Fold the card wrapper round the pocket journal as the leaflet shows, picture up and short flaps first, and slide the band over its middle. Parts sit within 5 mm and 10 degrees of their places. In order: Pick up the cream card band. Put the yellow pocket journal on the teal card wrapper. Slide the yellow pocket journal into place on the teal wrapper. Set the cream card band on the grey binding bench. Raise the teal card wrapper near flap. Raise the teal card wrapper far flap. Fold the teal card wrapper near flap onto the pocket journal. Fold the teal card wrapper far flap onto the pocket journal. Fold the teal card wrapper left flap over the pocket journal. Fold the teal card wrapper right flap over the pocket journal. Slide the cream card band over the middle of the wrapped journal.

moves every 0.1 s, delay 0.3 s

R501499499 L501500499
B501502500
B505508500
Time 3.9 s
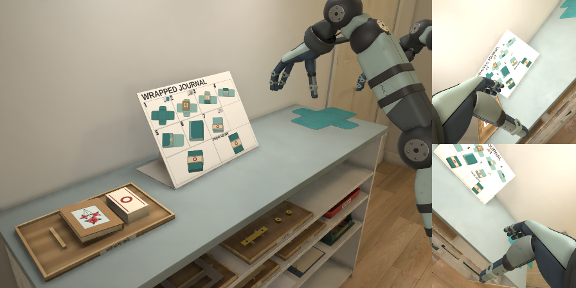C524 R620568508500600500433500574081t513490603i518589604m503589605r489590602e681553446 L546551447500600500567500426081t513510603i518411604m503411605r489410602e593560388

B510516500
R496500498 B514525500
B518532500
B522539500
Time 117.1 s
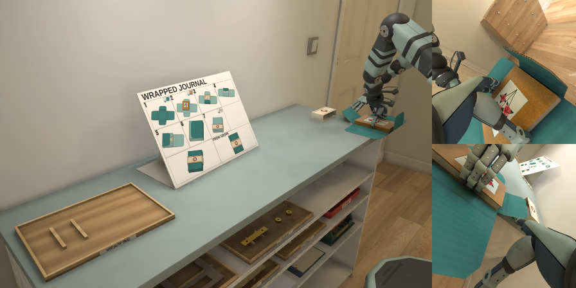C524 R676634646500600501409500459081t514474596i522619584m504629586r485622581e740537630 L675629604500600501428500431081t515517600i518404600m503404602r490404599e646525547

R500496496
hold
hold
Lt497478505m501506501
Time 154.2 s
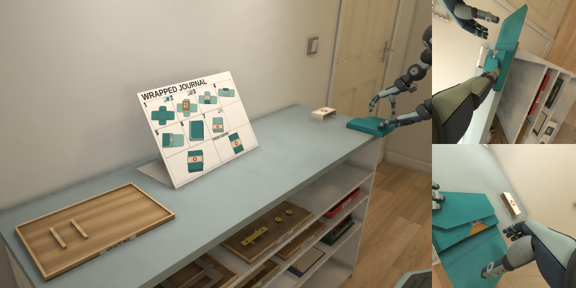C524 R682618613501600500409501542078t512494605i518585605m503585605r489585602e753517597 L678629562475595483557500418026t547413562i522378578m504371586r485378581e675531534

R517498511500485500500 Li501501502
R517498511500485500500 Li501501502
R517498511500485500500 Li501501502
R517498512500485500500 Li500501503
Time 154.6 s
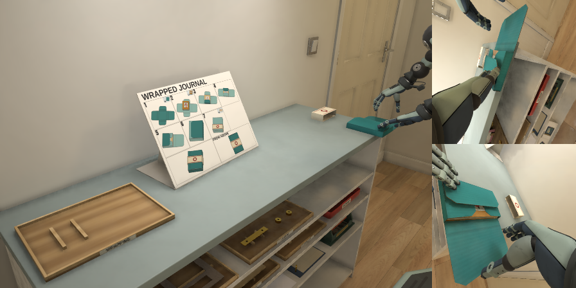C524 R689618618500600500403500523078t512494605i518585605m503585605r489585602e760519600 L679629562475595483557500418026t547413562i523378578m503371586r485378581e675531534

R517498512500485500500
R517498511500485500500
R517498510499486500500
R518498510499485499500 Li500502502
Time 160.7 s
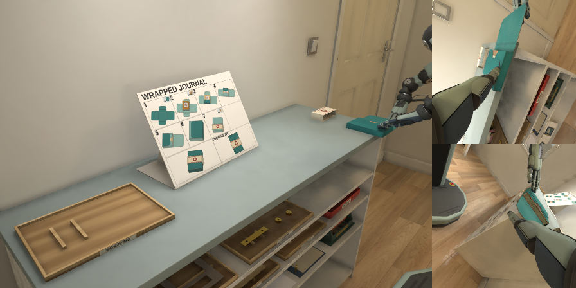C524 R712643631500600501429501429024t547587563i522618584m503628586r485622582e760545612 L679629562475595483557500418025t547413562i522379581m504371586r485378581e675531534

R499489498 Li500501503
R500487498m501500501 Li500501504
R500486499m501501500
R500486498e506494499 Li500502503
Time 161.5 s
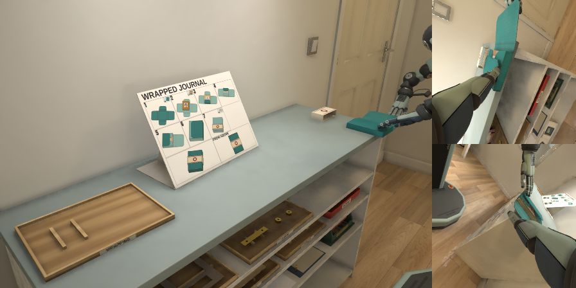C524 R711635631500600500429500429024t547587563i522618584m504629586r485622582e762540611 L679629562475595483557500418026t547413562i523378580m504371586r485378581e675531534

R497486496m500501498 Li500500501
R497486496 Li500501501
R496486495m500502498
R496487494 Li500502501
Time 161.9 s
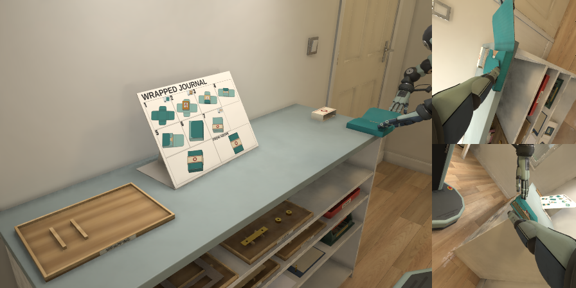C524 R710629630500600500429500429024t547587563i522618584m504628587r485622582e763535609 L679629562475595483557500418025t547413562i522379581m504371586r485378581e675531534

R496488493 Li500500499
R495488493r500501498 Li500500499
R494489493m499501499r500501499
R494489493r500499500 Li500499498
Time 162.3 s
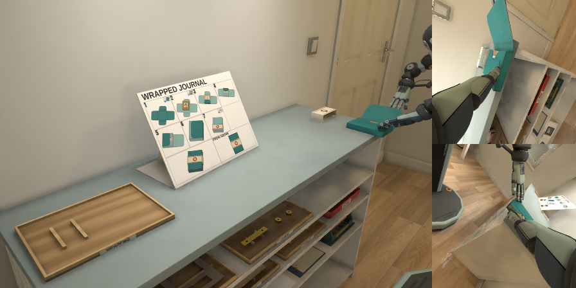C524 R709624628500600500429500429024t547587563i522619584m504629586r485623581e764532608 L679629562475595483557500418024t547413562i522381583m504371586r485378581e675531534

R494489493r500499502
R493489493i500500499 Li500499497
R493490492m500501498 Li500499497
R493491491m500501497 Li500499497
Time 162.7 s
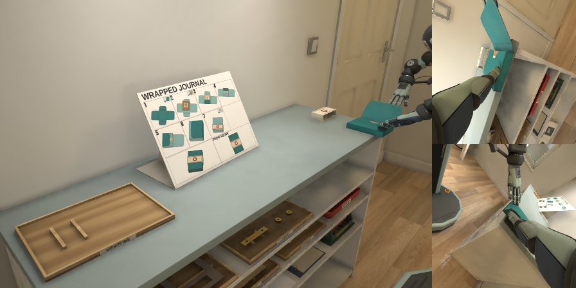C524 R706619626500600500429500429024t547587563i522619584m504629586r485622581e764528606 L679629562474595483557500418024t547413562i522381584m504371586r485378581e675530534

R493492491i501503496m500501498r500500499 Li501498496
R492493491m500501497 Li501498495
R492493490m500502496r500500499 Li501497494
R492494490i500503496m500502496r500500501 Li501497494
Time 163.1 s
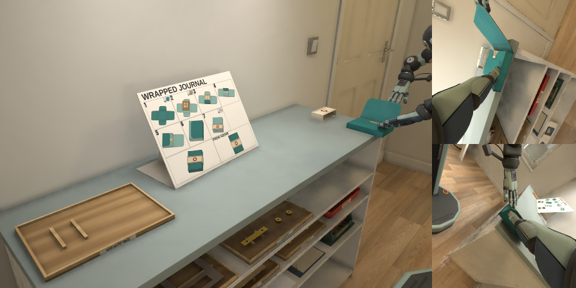C524 R703616623500600500429500429023t547587563i522617586m503628587r485622582e763526605 L679629562475595483557500418024t547413562i522381583m504371586r485378581e675531534

R492495490m501502495r500500501 Li501499495
R491496490m501503494 Li501499497
R491496490m501503494r500500499 Li500501502
R493497491m500501495r500501498 Li500501505
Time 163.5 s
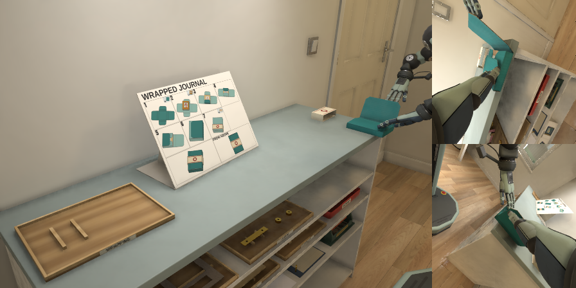C524 R700613619500600500429500429023t547587563i522618585m503627588r485622581e762524603 L678629562475595483557500418026t547413562i523377577m504371586r485378581e675531534

R495497494m500501496
R497498496m500501498r500501499
Rr500502498 Li499502503
Rm500501500r500501498 Li499503503
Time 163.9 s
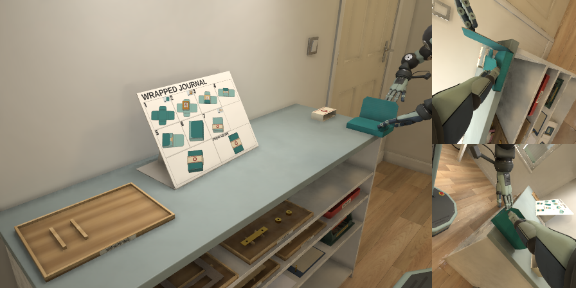C524 R697612616500600500429500429024t547587563i522618584m504629583r485621583e760523603 L679629562475595483557500418026t547413562i523377577m503371586r485378581e675531534

Rm500501501r500502498 Li499502503
Li500502503
Rm500500501r500501498
R499499497m500500501r500501498 Li500504504
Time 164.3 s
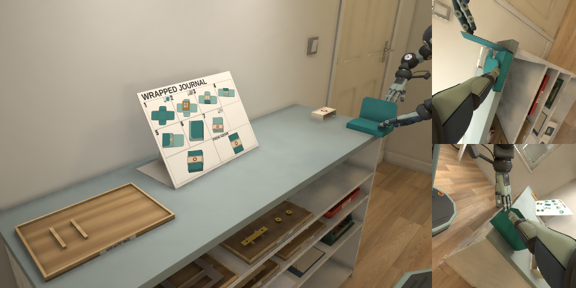C524 R696612616500600500429500429024t547587563i522618584m504630581r485622582e760523602 L679629562475595483557500418026t547413562i523378580m504371586r485378581e675531534

R498499496m500499502 Li499505504
R496499495r500501499 Li499503503
R494499494r500502498 Li500500499
R493500493m500499502
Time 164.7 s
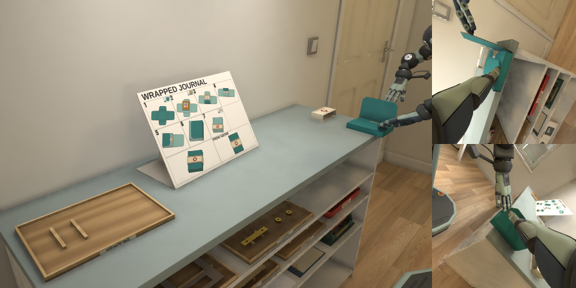C524 R696612615500600500429500429025t547587563i522618584m504630582r485621583e760523602 L679629562475595483557500418025t547413562i522380582m504371586r485378581e675531534

R492500492r500502498 Li501499499
R492501491501501500500r500501498 Li500501501
R492501491m499499501
R492501491 Li501500500
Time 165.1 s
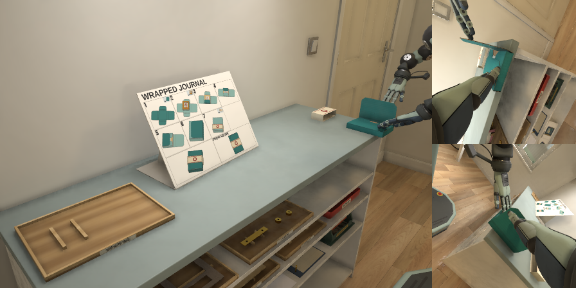C524 R693612613500600500430500429024t547587563i522619584m504629585r485622582e758523602 L679629562475595483557500418024t547413562i522381582m504371586r485378581e675531534

R493501491r500501499 Li501500501
R493502491i500500499
R493503491 Li501499499
R492504491r500502498
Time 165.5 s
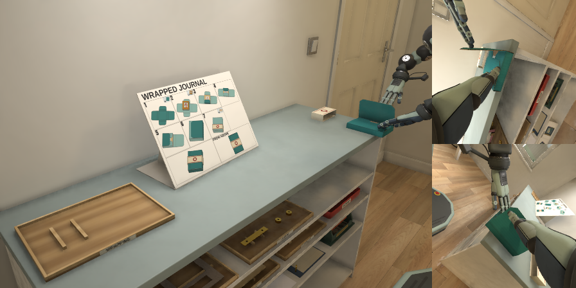C524 R690613610500600500429500430024t547587563i522619584m504628586r485621583e756522601 L679629562475595483557500418024t547413562i522381582m504371586r485378581e675531534

R492504492i500503496
R493503492m501501499
R494504492
R495506492i501503496m501502499
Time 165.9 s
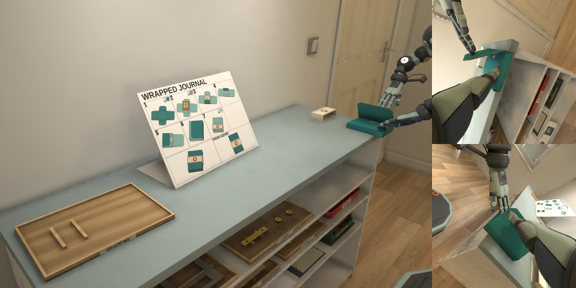C524 R687614607500600500429500430023t547587563i522617586m503628587r485622582e754523601 L679629562475595483557500418025t547413562i523380582m504371586r485378581e675531534

R495507493
R494507493
R495507494
R496507494
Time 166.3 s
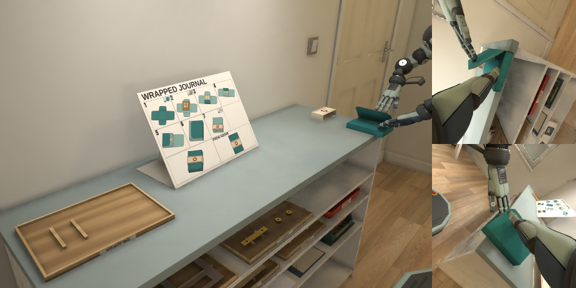C524 R684617604500600500429500430024t547587563i522618585m504629586r485622581e750524601 L679629562475595483557500418025t547413562i523379581m504371586r485378581e675531534

R497506495
R498504496 Li500501501
R498502498
hold
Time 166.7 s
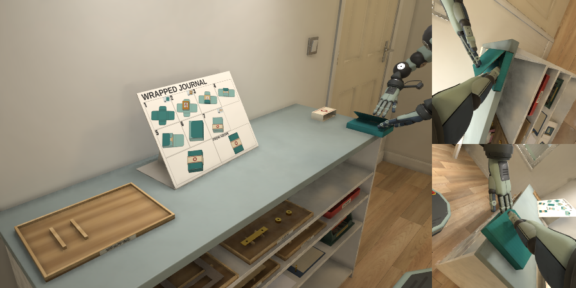C524 R682620602500600500429500430024t547587563i522618585m504629586r485622581e748526601 L678629562475595483557500418025t547413562i523379581m504371586r485378581e675531534

hold
Rm499500500
hold
hold
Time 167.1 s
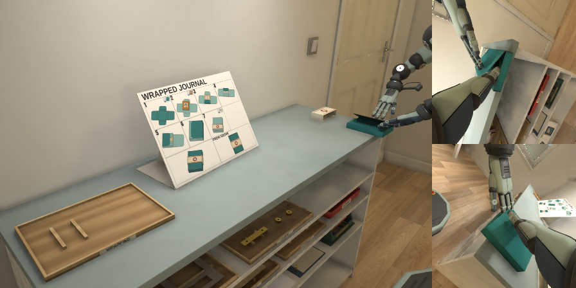C524 R682621602500600500429500430024t547587563i522618585m504629585r485622581e747527601 L679629562475595483557500418025t547413562i522379581m504371586r485378581e675531534

L500499498
L499497498
L498496496
L497495494e501492497
R500500498500500500500m499499499 L494496492
L493497490e500491495
Rm500500498 L492498489500500500500
